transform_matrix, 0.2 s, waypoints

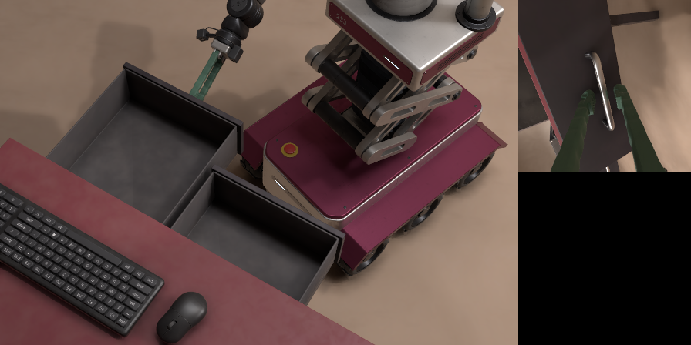R 480 -210 574, 86 28 -42, -40 -13 -91, 30. Camera 1134 773 2198, -34 -38 -86, -77 64 2
matrix: 0.312 -0.401 0.861 0.480 -0.950 -0.133 0.283 -0.210 0.001 -0.906 -0.422 0.574; gripper: 0.030

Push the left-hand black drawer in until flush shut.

matrix: 0.313 -0.400 0.861 0.479 -0.950 -0.135 0.282 -0.211 0.003 -0.907 -0.422 0.574
